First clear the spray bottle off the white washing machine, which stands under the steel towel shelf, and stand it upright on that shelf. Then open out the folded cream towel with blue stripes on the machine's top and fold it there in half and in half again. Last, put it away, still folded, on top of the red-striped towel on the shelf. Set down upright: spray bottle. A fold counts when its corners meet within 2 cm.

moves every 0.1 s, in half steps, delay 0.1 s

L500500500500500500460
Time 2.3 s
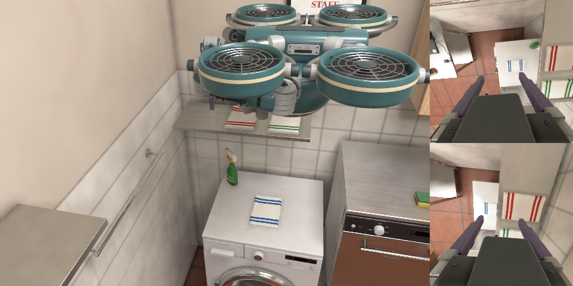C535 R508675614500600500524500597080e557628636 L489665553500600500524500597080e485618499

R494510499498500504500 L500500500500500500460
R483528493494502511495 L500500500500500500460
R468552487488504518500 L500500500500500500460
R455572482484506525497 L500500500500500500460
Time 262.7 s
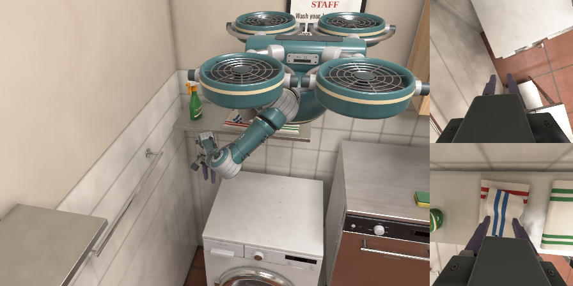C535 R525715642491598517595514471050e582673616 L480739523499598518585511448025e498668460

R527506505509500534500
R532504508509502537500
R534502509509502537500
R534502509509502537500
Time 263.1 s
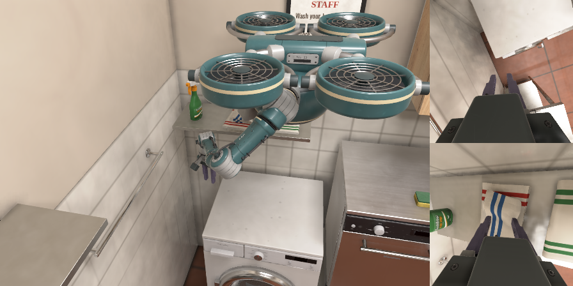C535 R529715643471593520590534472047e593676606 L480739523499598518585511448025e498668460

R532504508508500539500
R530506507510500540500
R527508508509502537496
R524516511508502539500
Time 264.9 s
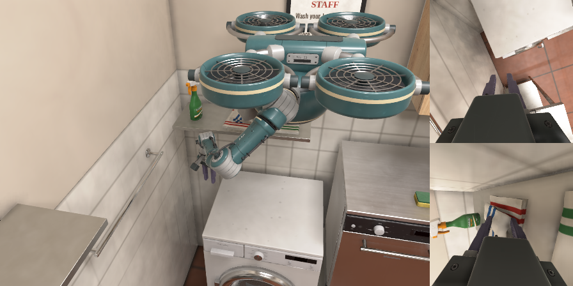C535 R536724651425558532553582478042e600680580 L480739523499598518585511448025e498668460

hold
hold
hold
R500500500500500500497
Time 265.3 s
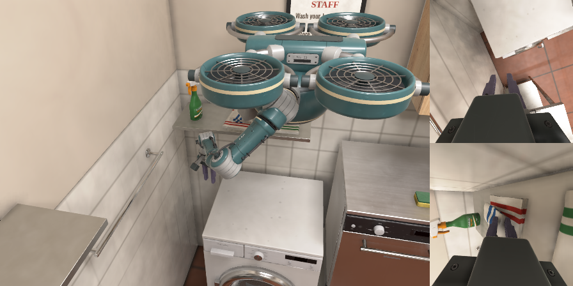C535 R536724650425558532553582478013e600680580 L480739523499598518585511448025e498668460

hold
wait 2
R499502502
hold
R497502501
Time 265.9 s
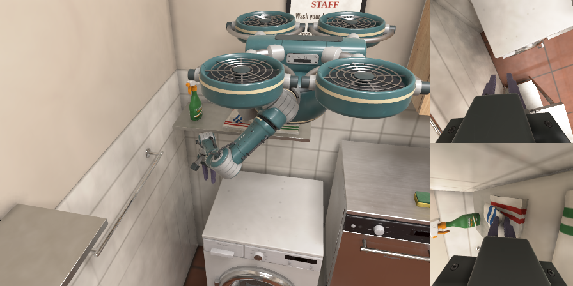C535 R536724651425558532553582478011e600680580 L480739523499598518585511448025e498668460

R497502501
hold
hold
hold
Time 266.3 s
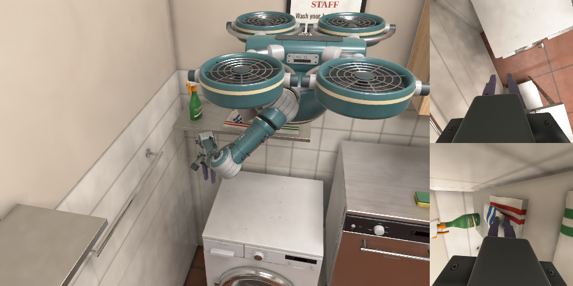C535 R535725651425558532553582478011e600681580 L480739523499598518585511448025e498668460

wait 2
R499498502504500500500
R500496504510500499500
R501494507516500495500
R503492511522500494500
R505494512519500494500
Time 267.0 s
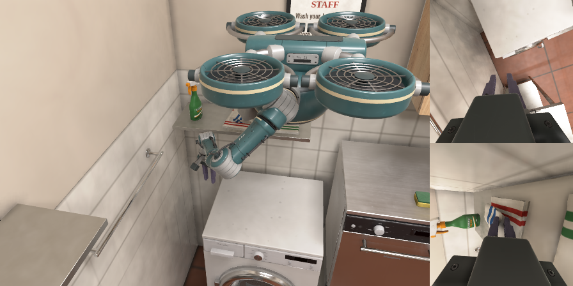C535 R535724652426556536555582484011e599681578 L480739523499598518585511448025e498668460

R505498512511500497500
R505504512
R505506512499500502500
R503506511497500501500
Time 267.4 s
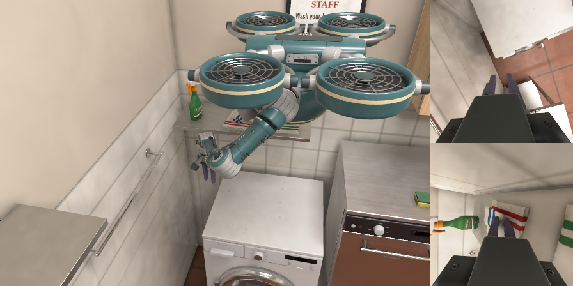C535 R536724654427555540556582490011e599681578 L480739523499598518585511448025e498668460

R503506506497500501500
R503504504
hold
hold
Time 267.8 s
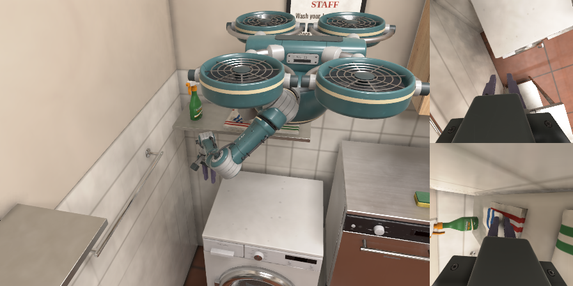C535 R537725655426555539556582489011e599681580 L480739523499598518585511448025e498668460

hold
R500502500496500498500
R500504500492500498500
R502506501488500498500
R502506501486502497500
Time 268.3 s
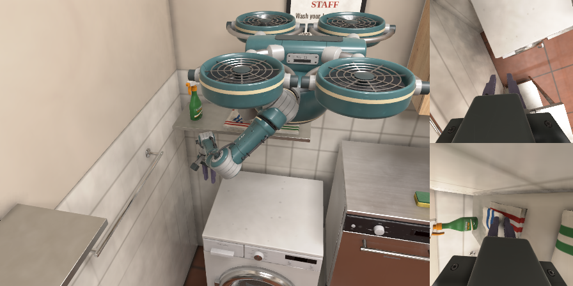C535 R537725656427557537556581486011e599681582 L480739523499598518585511448025e498668460

R502506501486502497500
R500504500489500499519
hold
hold
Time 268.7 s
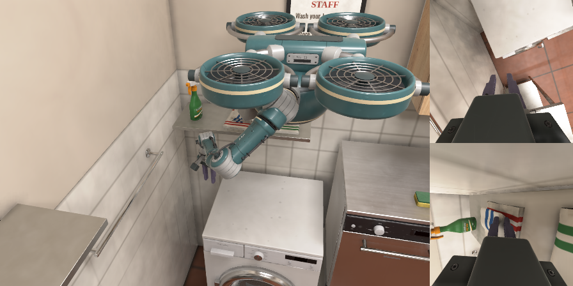C535 R537726656428561533558579479011e600680584 L480739523499598518585511448025e498668460

R500498500
R500496500
R503496499
R503496499
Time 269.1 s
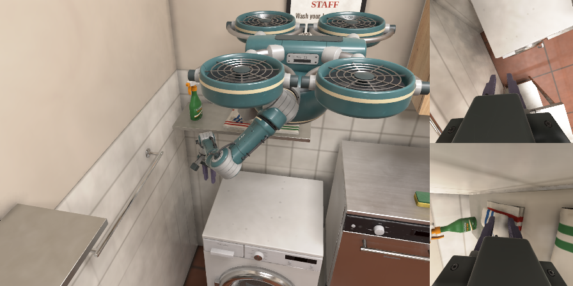C535 R537726656428561533557579479030e600680585 L480739523499598518585511448025e498668460

R503498499
R504498500
R508498498
R512496495
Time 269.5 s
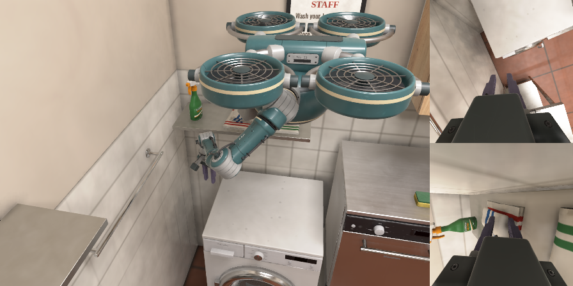C535 R538725656428561533557579479030e600680585 L480739523499598518585511448025e498668460

R517492493
R523488492500500500503
R527484485500498500500
R525482475498496499510
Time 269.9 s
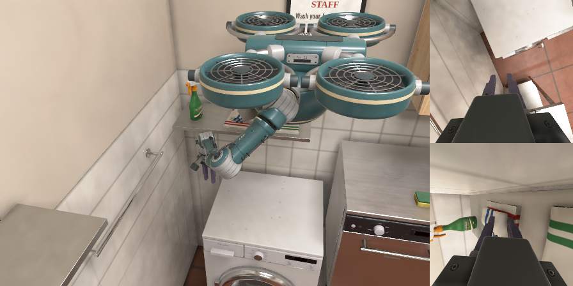C535 R542723654428561533558579479030e603678582 L480739523499598518585511448025e498668460

R521478461500494500500
R513476450500492500507
R499482440499490497500
R484488437497492496500
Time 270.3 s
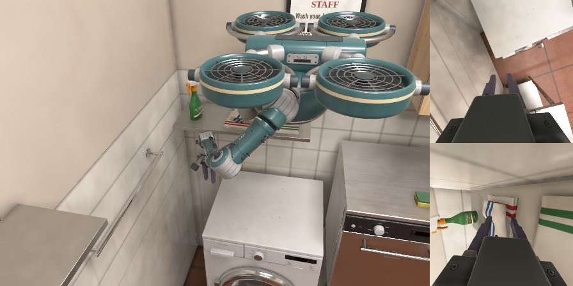C535 R545720647427562530559579481043e606675577 L480739523499598518585511448025e498668460

R480496446497494496500
R483498461497496496500
R489498478
hold
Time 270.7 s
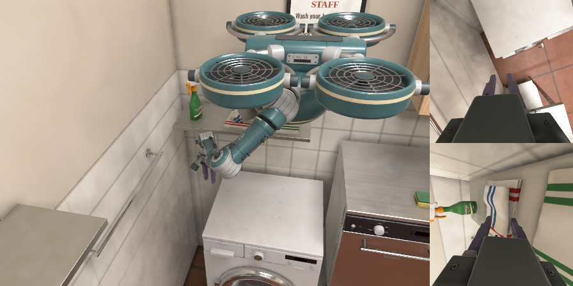C535 R543718637428564526562577482043e608674570 L480739523499598518585511448025e498668460

hold
hold
hold
R500502500 L500496500
Re499492502 L500490500e500490500
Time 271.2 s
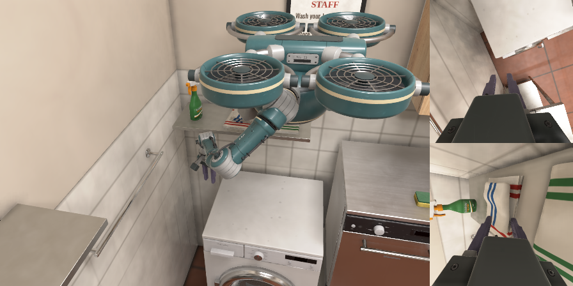C535 R542718636428564526562576482043e608673570 L480739523499598518585511448025e498668460

R500502500e496484503 L500482500e500480500
Re493478501 L500474500e500472500
Re488478500 L500468500e500466500
Re487474500 L500464500e500462500
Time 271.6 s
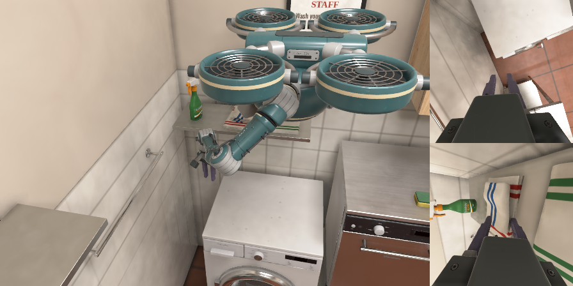C535 R542718636428564526562577482043e607671570 L480735523499598518585511448025e498665460

Re486472501 L500460500e500458500
Re485470503 L500458500e500458500
Re485470503 L500456500e500456500
Re485470506 L500458500e500458500
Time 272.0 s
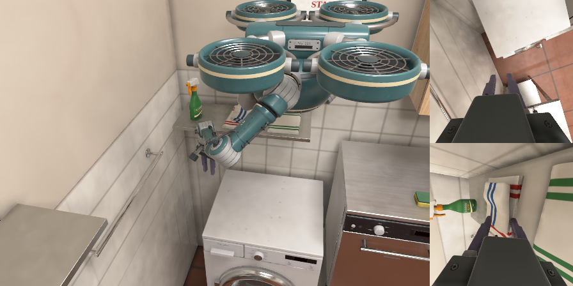C535 R542718636428564525562577482043e604665570 L480727523499598518585511448025e498657460

Re485472506 L500462500e500460500
Re488476505 L500466500e500466500
R500498500e488480505 L500472500e500472500
Re491484504 L500478500e500478500
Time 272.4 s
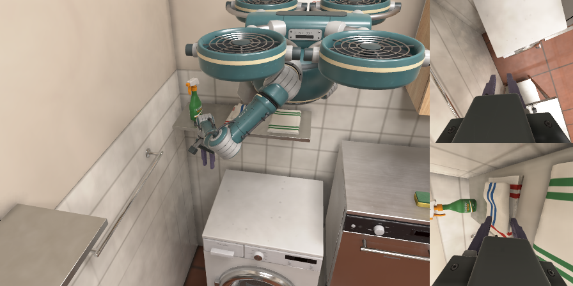C535 R542718636428564526562577482043e601659571 L480719523499598518585511448025e498648460

L500486500e500486500
hold
hold
hold
R492498502499500493500
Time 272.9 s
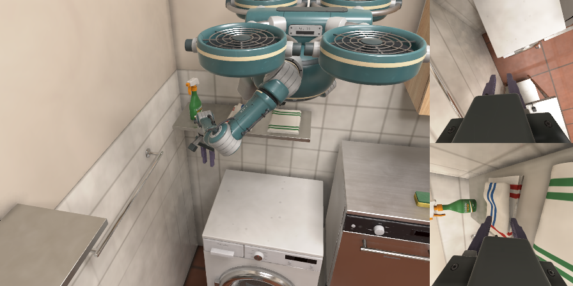C535 R542718636428564526562577482043e600658571 L480717523499598518585511448025e498646460

R484496505498500483503
R471490507497498473500
R466488509494500465500
R459486512494500460500
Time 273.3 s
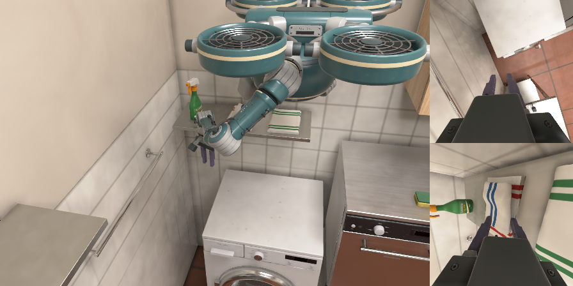C535 R538717636437574524572567482046e600658575 L480717523499598518585511448025e498646460

R461486513495502459500
R463488514495502459500
R463488514495502459503
R460492515494502458500
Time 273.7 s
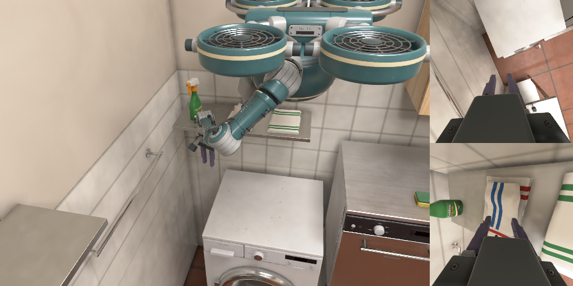C535 R531715638457588522586547480046e593662583 L480717523499598518585511448025e498646460

R457496515493502459500
R452500517490502460500
R450504516487502461504
R450508516487502461500
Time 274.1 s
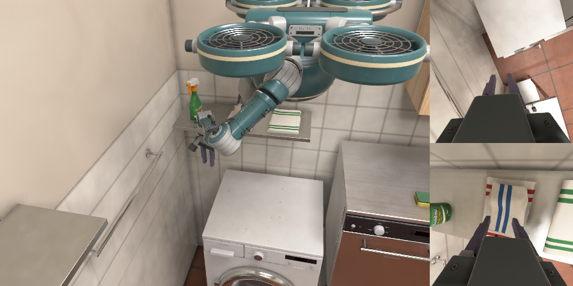C535 R521714642487598517596517476053e571664601 L480717523499598518585511448025e498646460

R447508517487502461500
R453506515489502466500
R456504514489502471500
R461504513491502475503
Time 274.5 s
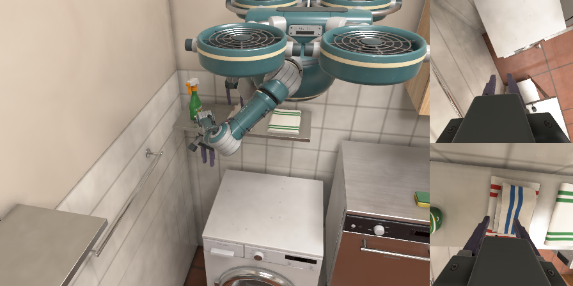C535 R511716645513599508596490474053e547656610 L480717523499598518585511448025e498646460

R467502510494502478500
R476502507493500483500
R486500504496500491500
hold
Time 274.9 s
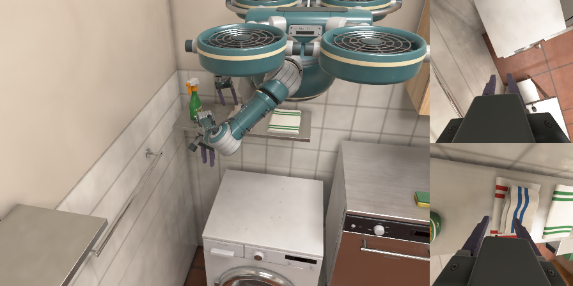C535 R506716647526596504593476474056e533646612 L480717523499598518585511448025e498646460

hold
R498502499500500500500
hold
R500500500
